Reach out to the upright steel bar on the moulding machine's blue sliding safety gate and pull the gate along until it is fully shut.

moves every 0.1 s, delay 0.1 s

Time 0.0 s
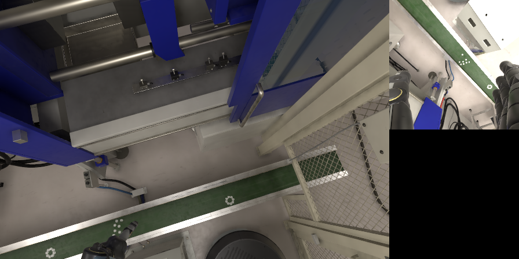C575 R428769205500600500453500412152t500408676i530590678m500590678r470590678e515628182

hold
R506500505501501501500t500503500i500497500m500497500r500497500
R514500512501503502500t500507500i500493500m500493500r500493500
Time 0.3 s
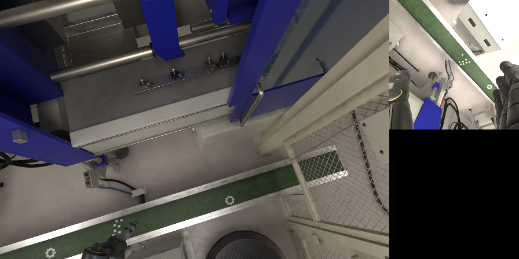C575 R428769205500600500453500412152t500408676i530590678m500590678r470590678e515628182

R526500523502506504500t500510500i500490500m500490500r500490500
R537500531503508506500t500510499i500490499m500490499r500490499
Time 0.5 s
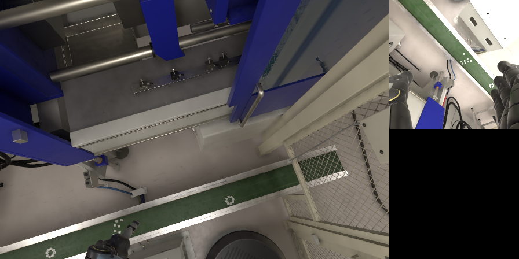C575 R431769208498600501451500413148t500413677i530584679m500584679r470584679e517626182

R544500537505509507500t500509499i500490499m500490499r500490499
R546499538505509507500t500507500i500490500m500490500r500490500
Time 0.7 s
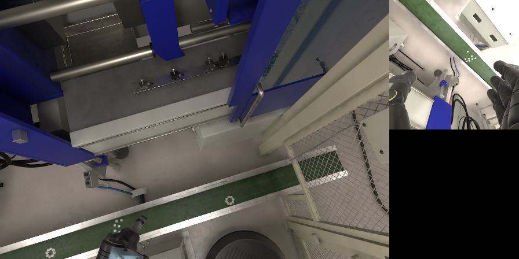C575 R439769215494600504445500416134t500420676i530577678m500577678r470577678e522624182

R545499538505509507500t500506500i500490500m500490500r500490500
R545501538505509507500t500506500i500490500m500490500r500490500
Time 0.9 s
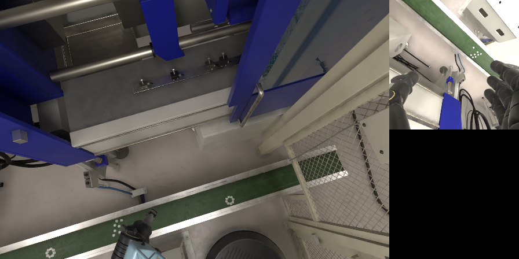C575 R448769222489599508440500420124t500424676i530571678m500571678r470571678e528620182

R544501538505509507500t500507499i500489500m500489500r500489500
R544501538505509507500t500508499i500489500m500489500r500489500
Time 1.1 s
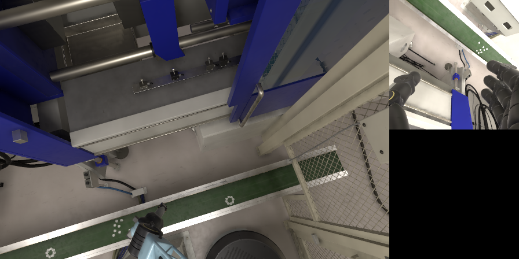C575 R459769232484598513434499425111t500428676i530563678m500563678r470563678e537617182

R543500538506508507500t500509500i500489500m500489500r500489500
R544501538506508507500t500509500i500489500m500489500r500489500
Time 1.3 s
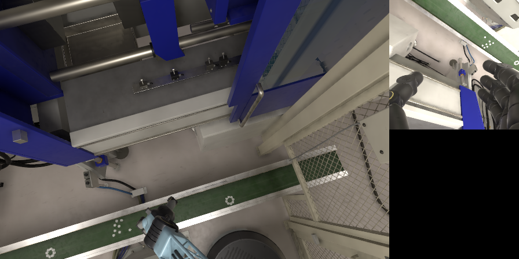C575 R465769238481597516431499428102t500432676i530558678m500558678r470558678e540616183

R544500538506508507500t500510500i500489500m500489500r500489500
R544501538506509507500t500510500i500489500m500489500r500489500
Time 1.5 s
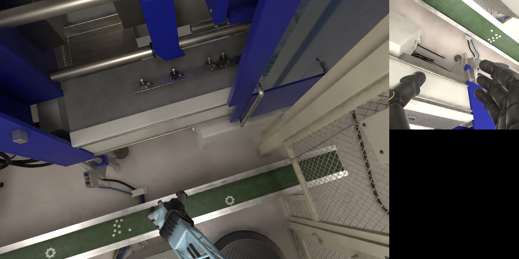C575 R474769246477595521427498432091t500437676i530551678m500551678r470551678e545615183

R544501539507508507500t500510500i500488500m500488500r500488500
R545502538507508506500t500510500i500488500m500488500r500488500
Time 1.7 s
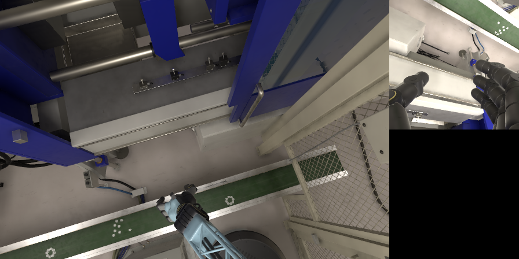C575 R482770254474593527423497436078t500442676i530544678m500544678r470544678e550614185

R545501538508508506500t500510500i500495500m500495500r500495500
R544501537508507507500t500511500i500495500m500495500r500495500
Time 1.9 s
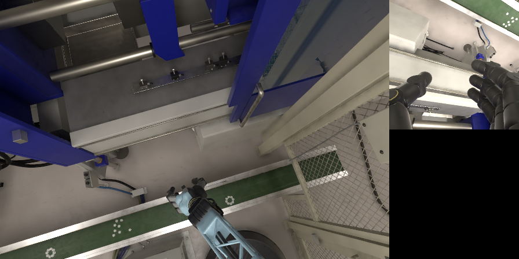C575 R491770262472590533420497440066t500448676i530537678m500537678r470537678e554614186

R544500537509507507500t500511500
R545501538509507506500t500507500i500499500m500499500r500499500
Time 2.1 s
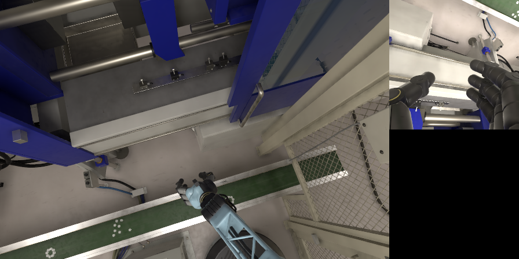C575 R500770269469587539417496444058t500454676i530535678m500535678r470535678e558614188

R545501538510507506500t500506499i500496499m500496499r500496499
R544501537510506506500t500501500i500499500m500499500r500499500
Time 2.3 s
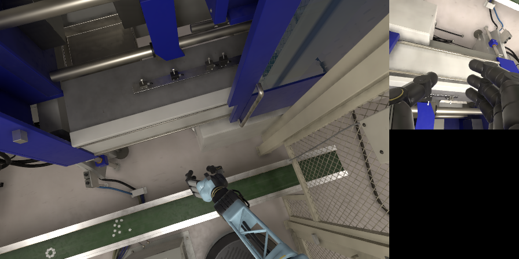C575 R509770277468583545415496448052t500459676i530534678m500534678r470534678e563615190

R545501538511506506500t500504500
R545501538511506506500t500504499i500499500m500499500r500499500e517511517
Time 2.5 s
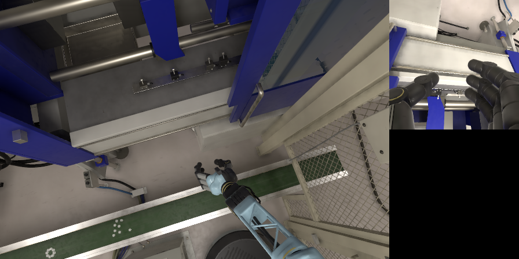C575 R517770285466578552413495451050t500460676i530533678m500533678r470533678e566617193

R544502538512506505500t500511498i500495499m500495499r500495499e517513519
R545502538513506505500t500502500i500501500m500501500r500501500
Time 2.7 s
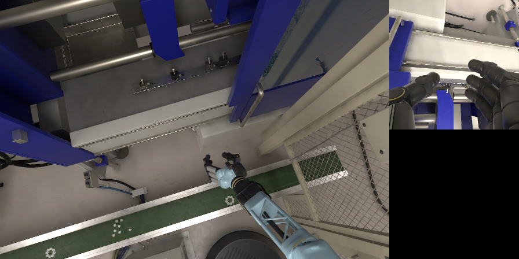C575 R526770293465573559411495454046t500463675i530533678m500533678r470533678e570619197

R545502538513505505500
R544502537514505505500
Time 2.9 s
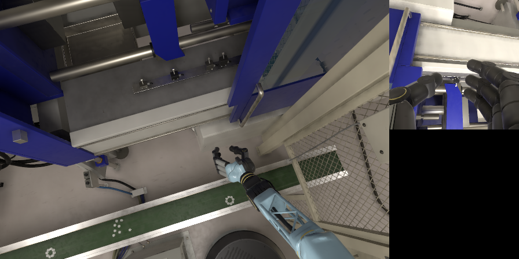C575 R537771302465565568409496458044t500466675i530532678m500532678r470532678e576624203

R543502537514505505500
R542503537515505504500e520526526
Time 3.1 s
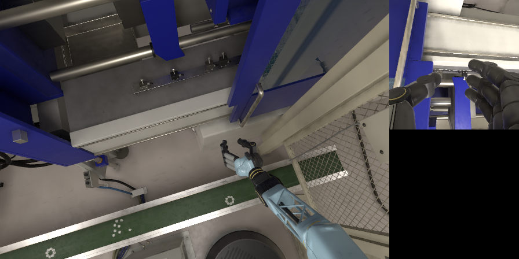C575 R544771308466559573408497460045t500465675i530533678m500533678r470533678e578626205

R542503538515505504500
R543503537516505504500
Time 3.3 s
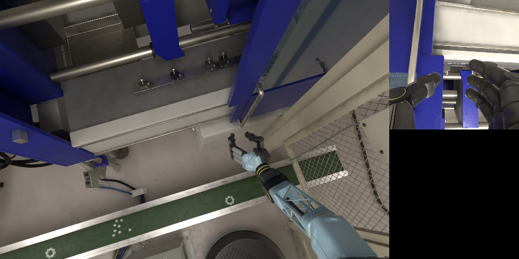C575 R552771316467550580407498462046t500464676i530534678m500534678r470534678e582630210

R543502538516505504500
R542503538516505504500e524537527
